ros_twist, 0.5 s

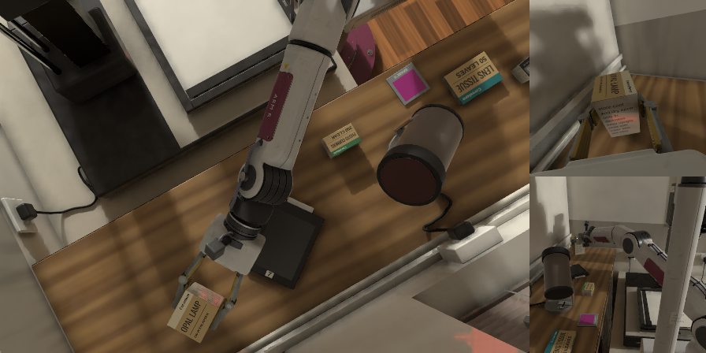R 755 600 1086, 78 49 -38, 53 -85 0, 66. Camera 582 522 1975, -6 -9 -99, -87 49 1

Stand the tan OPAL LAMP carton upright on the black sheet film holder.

twist: {linear: {x: -0.176, y: -0.015, z: 0.000}, angular: {x: 0.01, y: 0.01, z: 0.42}}
gripper: {position: 0.064}
